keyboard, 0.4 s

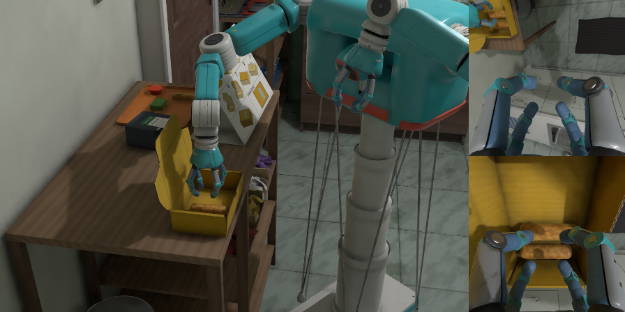R -89 877 1324, -3 99 -11, 56 -8 -83, 47, tips 0 -30 122, 30 0 123, 0 30 122, -30 0 122. L 234 561 1180, -33 94 -11, 81 34 48, 38, tips 0 26 123, 26 0 123, 0 -25 123, -26 0 123. Base. Camera 953, -1 51 86, 100 2 0

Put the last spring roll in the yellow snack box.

R> d27 r47 w68 i1 z5 thumb 0 -3 1 index 2 0 0 middle 0 2 1 ring -1 0 0
